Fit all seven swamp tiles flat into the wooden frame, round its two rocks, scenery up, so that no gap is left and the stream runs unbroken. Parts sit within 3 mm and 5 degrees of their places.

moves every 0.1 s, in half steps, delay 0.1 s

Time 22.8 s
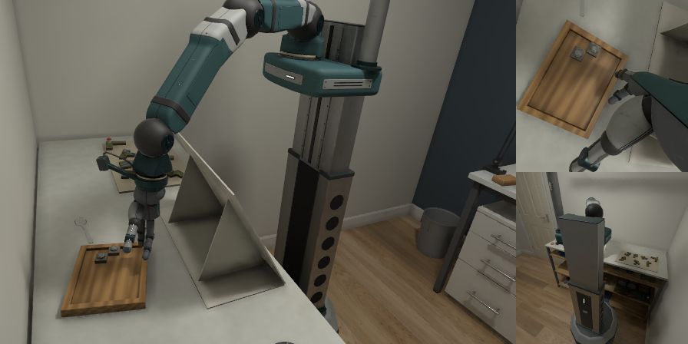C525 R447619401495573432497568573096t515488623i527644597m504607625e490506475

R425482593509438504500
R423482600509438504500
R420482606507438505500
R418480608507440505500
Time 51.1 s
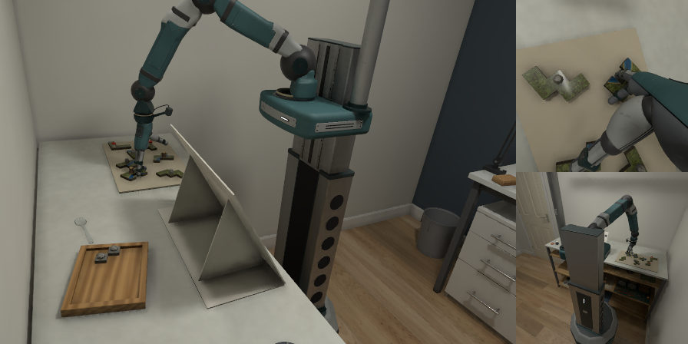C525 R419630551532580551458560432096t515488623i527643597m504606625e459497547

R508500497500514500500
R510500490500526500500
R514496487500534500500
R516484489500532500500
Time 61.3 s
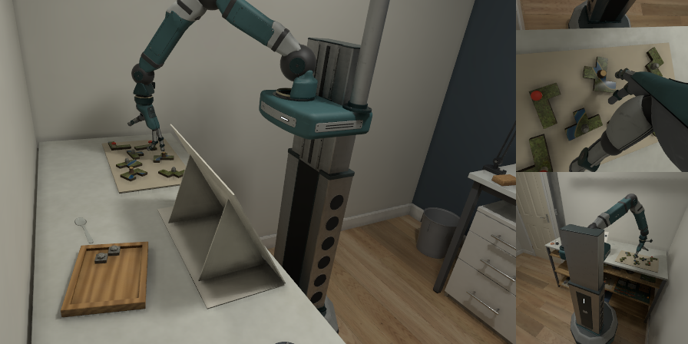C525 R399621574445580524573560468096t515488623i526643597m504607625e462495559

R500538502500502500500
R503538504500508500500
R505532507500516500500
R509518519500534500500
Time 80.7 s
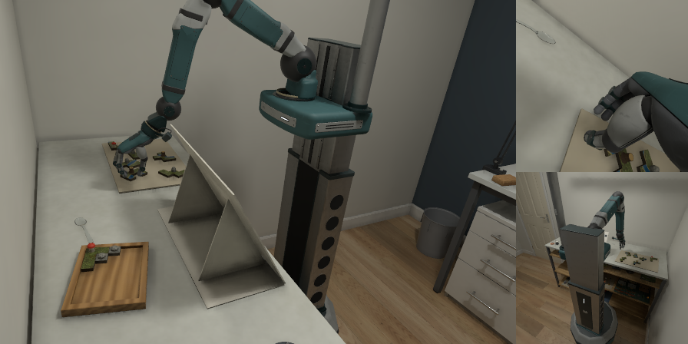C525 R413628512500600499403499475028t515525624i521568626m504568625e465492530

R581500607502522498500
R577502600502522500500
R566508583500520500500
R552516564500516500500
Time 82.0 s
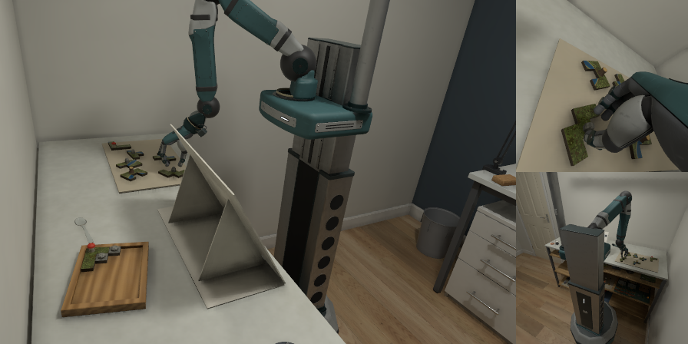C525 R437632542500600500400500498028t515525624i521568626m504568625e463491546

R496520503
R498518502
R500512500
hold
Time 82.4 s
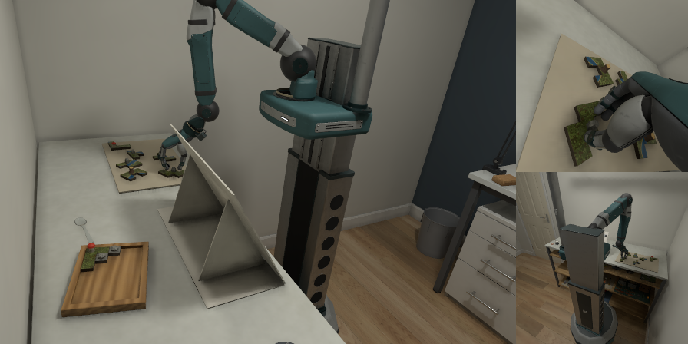C525 R436635542501600500400501498028t515525624i521568626m504568625e461494547

R500504500
R500502500
hold
Rt500504500i500494500m500495500
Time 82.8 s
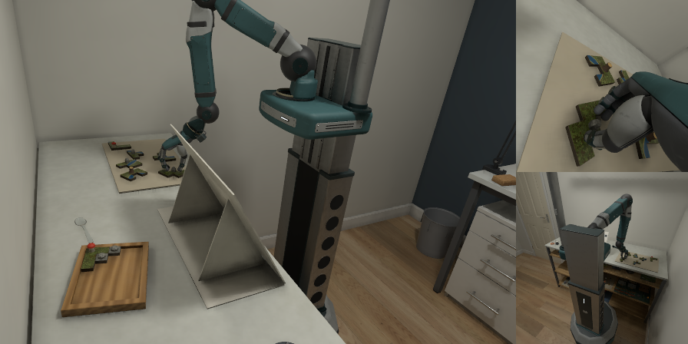C525 R436636542501600500400501498028t515525624i521568626m504568625e460496546

R500498500
R500498498t500504500i500494500m500495500
R500500498t500504500i500494500m500495500
R500502500t500504500i500494500m500495500
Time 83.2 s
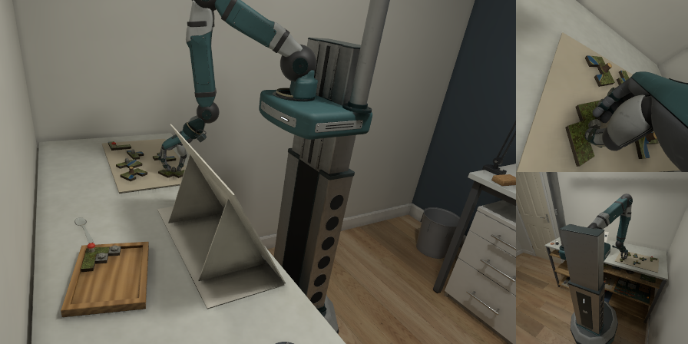C525 R436636542500600500400500498020t515529624i521563626m504564625e460495546

Rt500504500i500494500m500495500
Rt500504500i500493500m500495500
Rt500502500m500495500
Rt500499500i500499499m500495500
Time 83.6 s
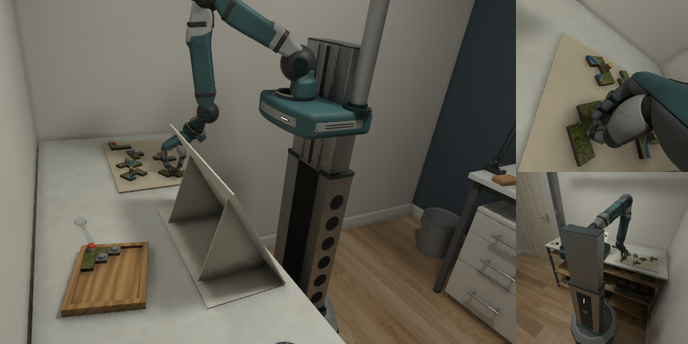C525 R436636542501600500400501498010t515532625i521557626m504558626e460496546

R500502500t500503499i500495498m500499499
Rt501508498i500494498m500499499
Rt501509498m500500499
R500498500t500507499
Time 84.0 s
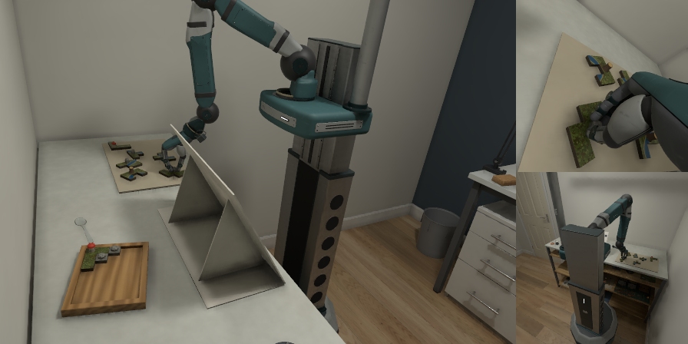C525 R436637542501600500400501498009t515531625i521554626m504555625e460496546

R500494500t500507498
R500486500
R500472500t501506498m500498499
R498464502
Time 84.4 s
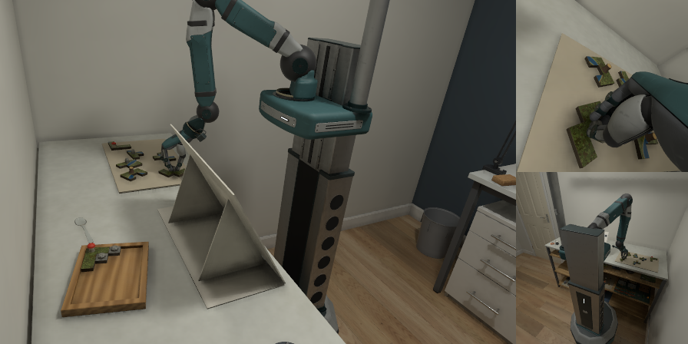C525 R436635542500600500400501498007t515533624i522554626m504556625e461494546

R496466503
R498476500
Rt501507498
R500496500
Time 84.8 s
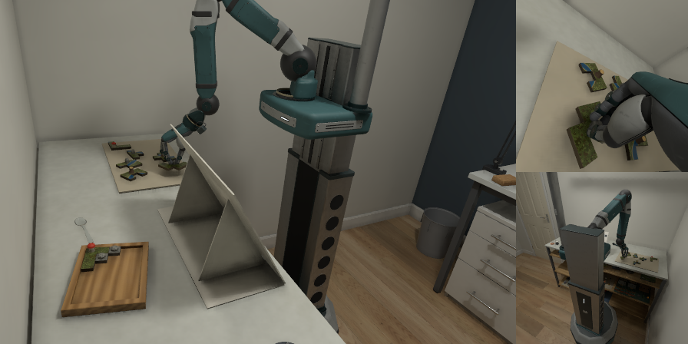C525 R436629542500600500400500498007t515533624i522554626m504556625e465488547

hold
Ri499494498
Rt502507498
R497492494m500497499
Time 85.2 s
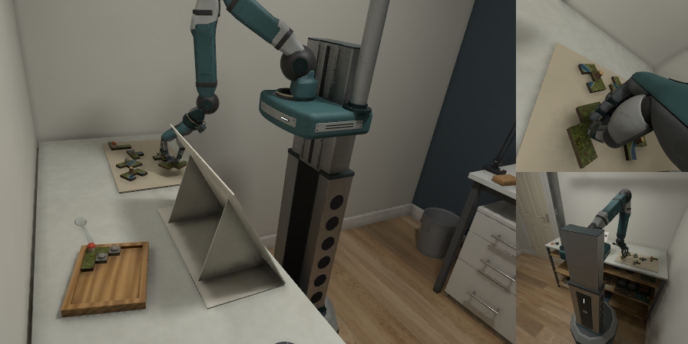C525 R436628542501600500400501498007t515533624i522554626m504556625e466488547

R492486487500496500500
R474482466500490502500
R455484441500484502500
R438490416498480500500
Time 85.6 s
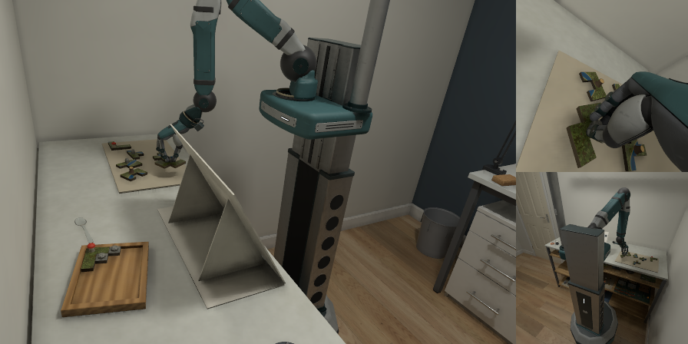C525 R432626538500600500400500493007t516533624i522554626m504556625e467486545

R428494397498478500500
R425498390498478500500
R425500388500478502500
R427500387500478502500
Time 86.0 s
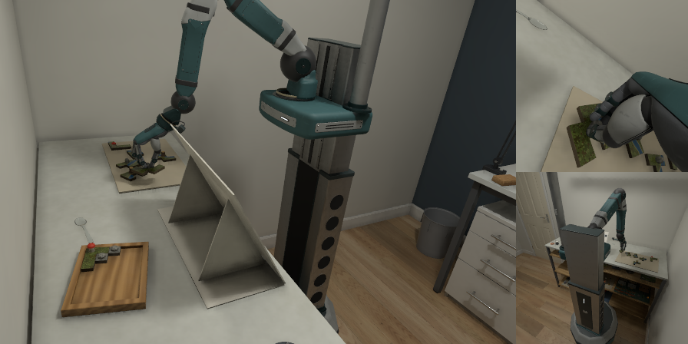C525 R420625521500600500402500480007t516533624i522554626m504556625e468487534

R430500385498480502500
R433498380498482502500
R439498377498482502500
R441498375498482502500
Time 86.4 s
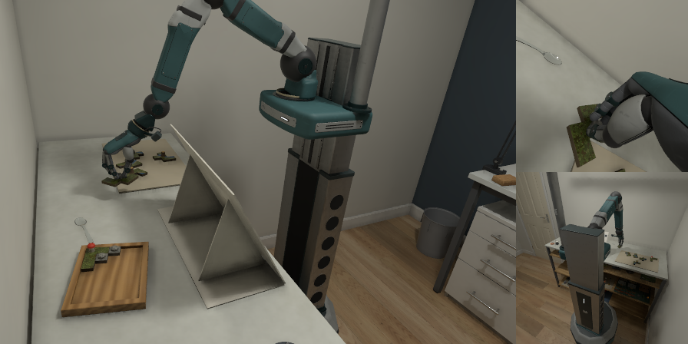C525 R403625495499600500406499465007t516533624i522554626m504556625e466493524

R442498374498484502500
R451498375498484502500
R463498373498484502500
R476496368498482502500t500507498m501498499
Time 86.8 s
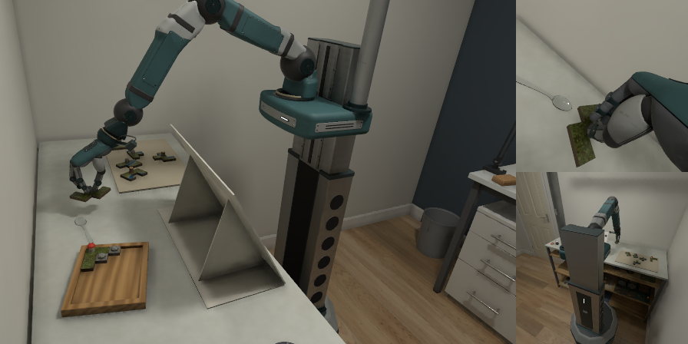C525 R392625470499600499411498454006t516533624i522554626m504556625e465502513

R489496364496482503500
R505500363496482503500
R521502368496482503500
R543500378496480503500
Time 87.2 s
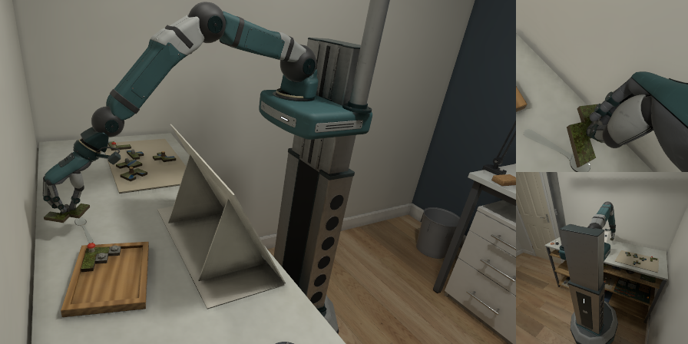C525 R391624442498600498418497443006t516533624i522553626m504556625e467513502

R565498389496480503500
R590498402496480503500
R604498414498480502500
R609502431498480502500
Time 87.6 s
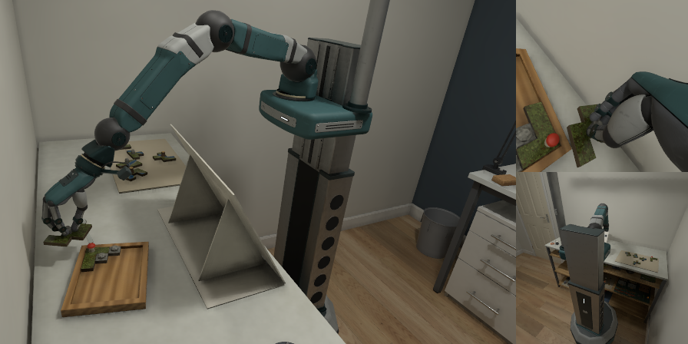C525 R405624421496600496427495432006t516533624i522553626m504556625e473517492

R600506449498484500500
R575520468498488500500
R549528481500492500500
R524530489
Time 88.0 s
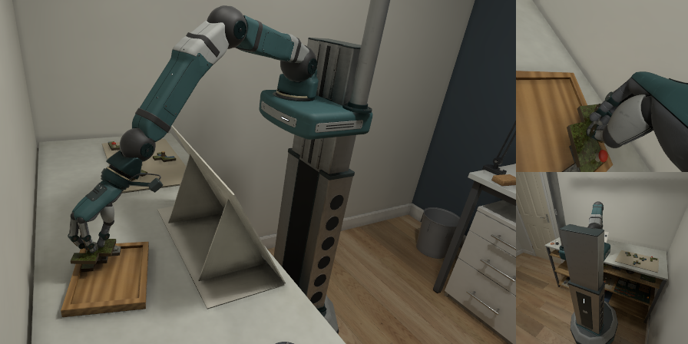C525 R421626412496600495434494425006t516533624i522553626m504556625e481513486

R509522496
R504512497
hold
hold
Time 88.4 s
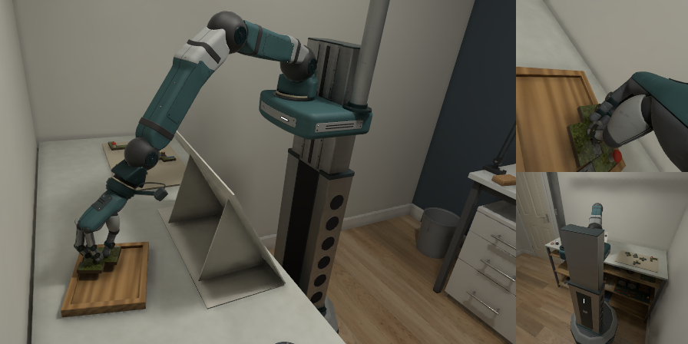C525 R424631411496600495436494424006t516533624i522553626m504556625e481516485

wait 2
R500502502501494504500
R502504502503490508500
R504506501506486509500
R504506501506486509500
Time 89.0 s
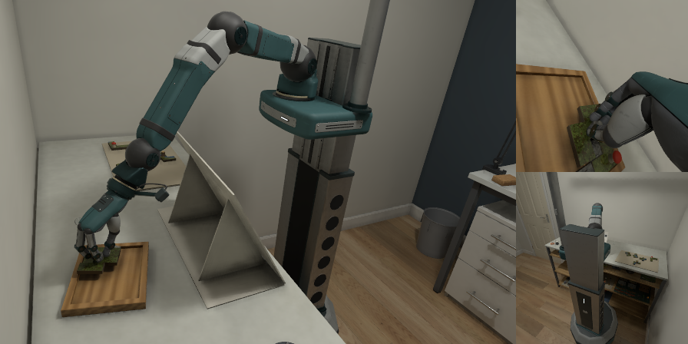C525 R424631411494600496438493422006t516533624i522553626m504556625e481517484

R504508501
R502510500500496502500
R500512500
R498512500
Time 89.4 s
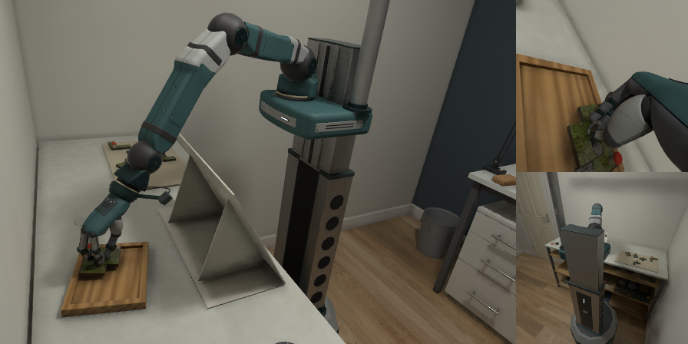C525 R425633411490599498444493418006t516533624i522553626m504556625e482518484

R496510501500500500500
R496506503
R496506503
R495506505
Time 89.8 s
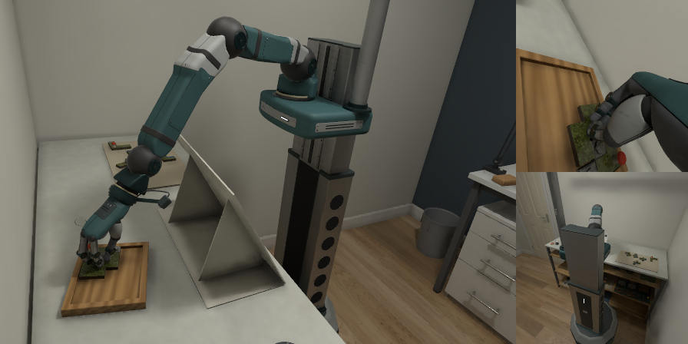C525 R424635411489599498444493418006t516533624i522553626m504556625e481519484

R495506505500502500500
R495506505
hold
hold
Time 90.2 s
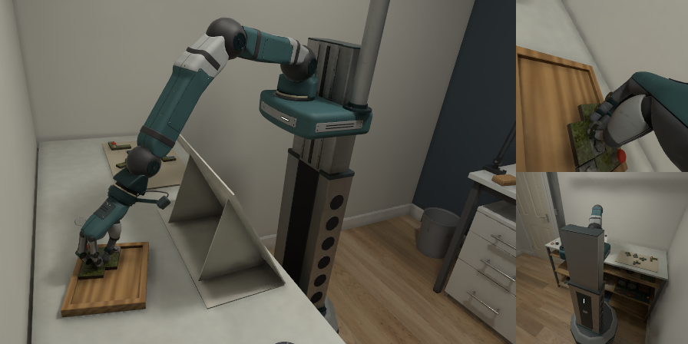C525 R424635412489599498443492418006t516533624i522553626m504556625e481520484

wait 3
R498502500t500503499i500498499m500498499
R498504502t500501500i500499500m500499500
Rt500498500i500502500m500502500
Rt500496500i500504500m500505500
R498496500t500489500i501517500m500511500
R496484503t499487500i500520499m500511500
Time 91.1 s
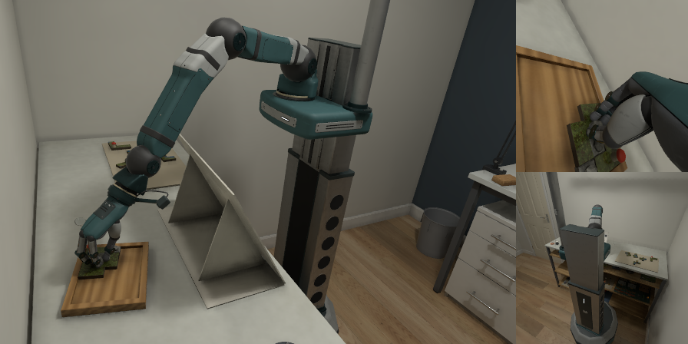C525 R423635412489599498443492418009t516532624i522555626m504558625e481520484

R489470516500504500500t499490500i499512499
R478462535500508498500t499500500i499502499m500503500
R462464562500514498500t500504500
R451472588500518498500i500497500
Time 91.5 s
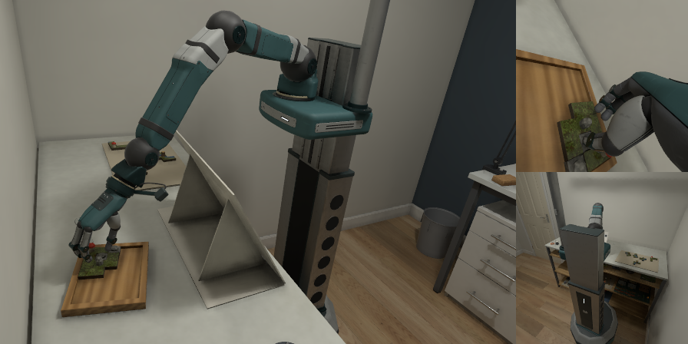C525 R422631414490599498442493419034t515521624i521572625m504568625e480515486

R449480609500522498500
R451484619501522496500
R449488623501524496500
R447490623501524496500
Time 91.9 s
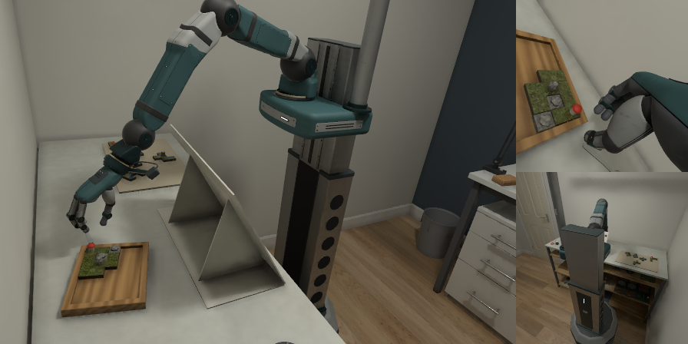C525 R412626435491600499430493429028t515525624i521568625m504569625e475506495

R450492625502524498500
R457494630500524498500
R466500634500526498500
R470502636499526496500
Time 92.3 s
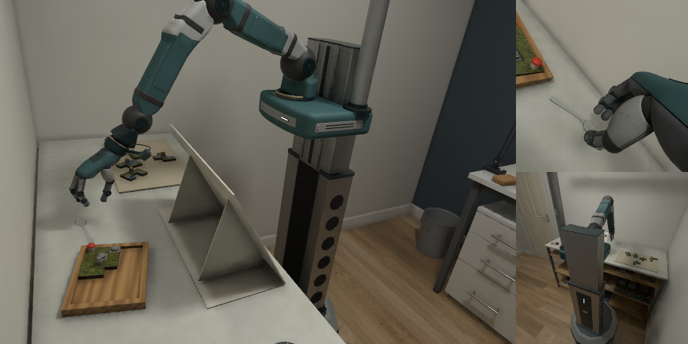C525 R403624460493600500419495442028t515525624i521568625m504569625e470500507

R472504635501526496500
R474502635502526498500
R478502636500526498500
R482504637500528498500
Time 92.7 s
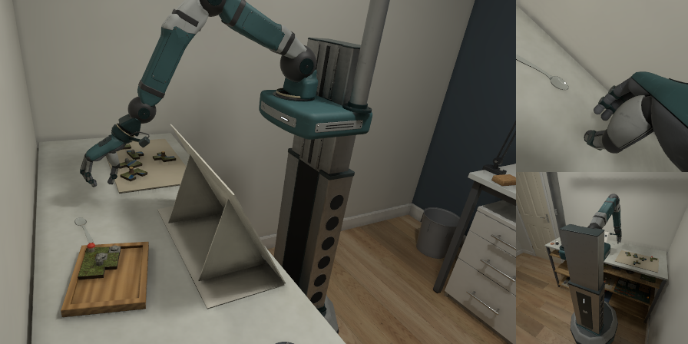C525 R398624483496600501410497456028t515525624i521568625m504569625e465497519

R482504637500528498500
R484506637500528498500
R486506637499528496500
R488508632499528496500
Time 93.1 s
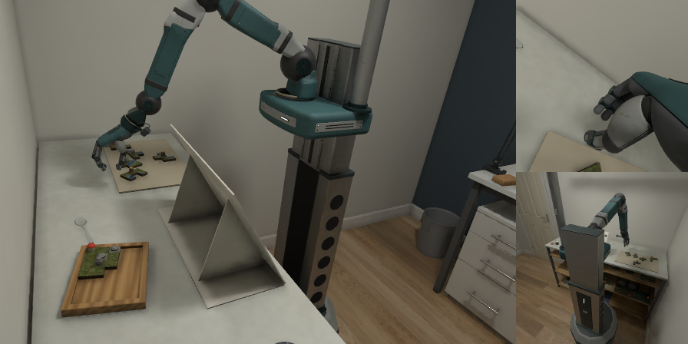C525 R394625514497600501403498477028t515525624i521568625m504569625e462495532

R489510630500528498500
R493512627500528498500
R496516611500524498500
R496520588500518500500
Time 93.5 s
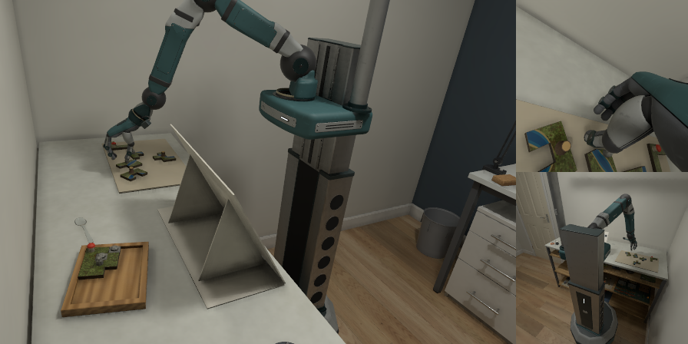C525 R392627536499600500400499494028t515525624i521568625m504569625e460496545

R498522553500510500500
R499518527
R500510510
hold
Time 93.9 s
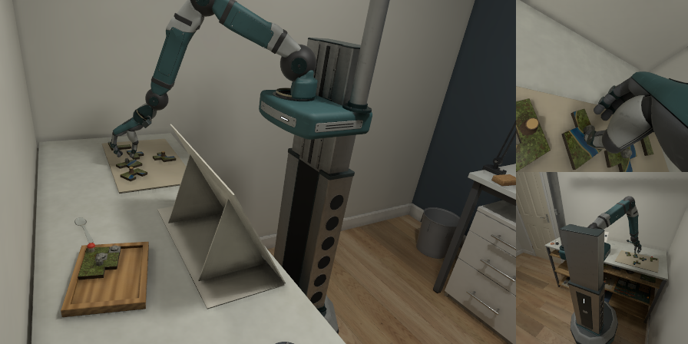C525 R392631551500600500400500505028t515525624i521568625m504569625e458499552

R500500502500500500500
R500500502
hold
R500504502
R500510502
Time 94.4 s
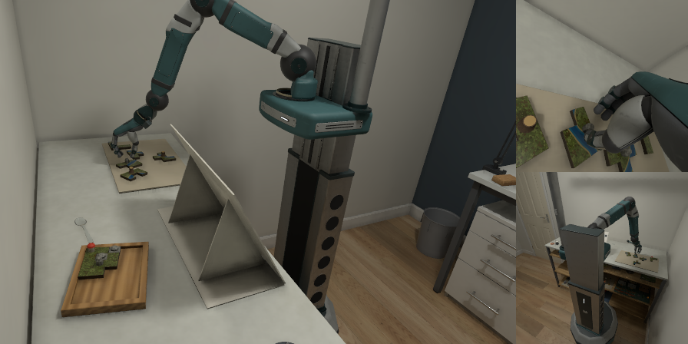C525 R392632552500600500400500506028t515525624i521568625m504569625e458500552

R500518502
R500522500
R500520500
R500514500
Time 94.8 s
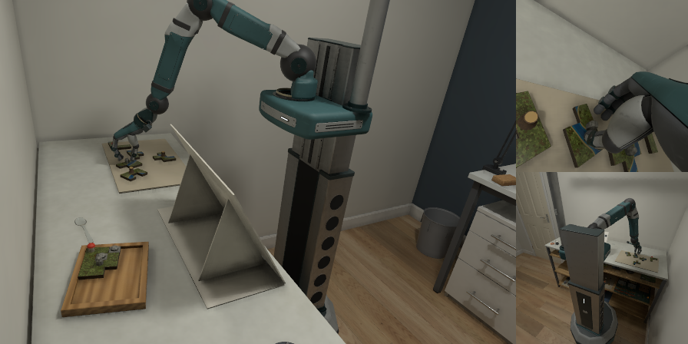C525 R392635552500600500400500506028t515525624i521568625m504569625e457502552

R500508500
hold
R500500500
hold
Rt500503501i500496501m500495500
hold
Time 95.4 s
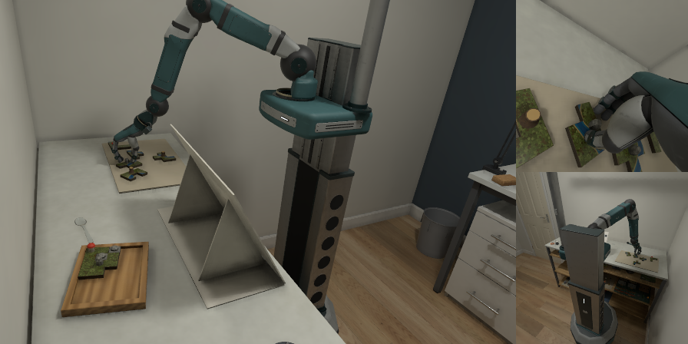C525 R392637552500600500400500506028t515525624i521568625m504569625e456504552

R502498500t500504500i500495500m500495500
R502500500t500506500i500499499m500494500
Rt500506500m500495500
Rt500505500m500494500
